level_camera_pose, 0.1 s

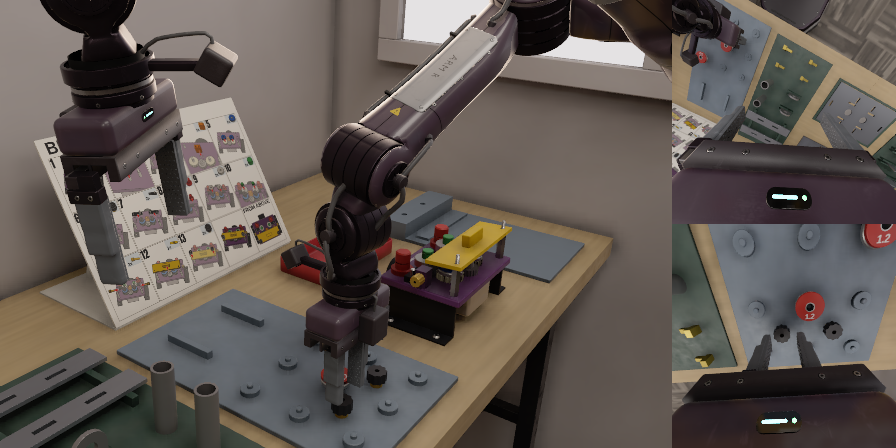R 28 498 705, 0 100 0, 57 0 82, 36. L -155 237 549, 11 99 9, -22 12 -97, 110. Base. Camera 541, 1 38 93, 100 -3 0
R507624426500600500557500582036 L461559387511599509478512403110 B500500500

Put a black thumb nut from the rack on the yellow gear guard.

R507627426
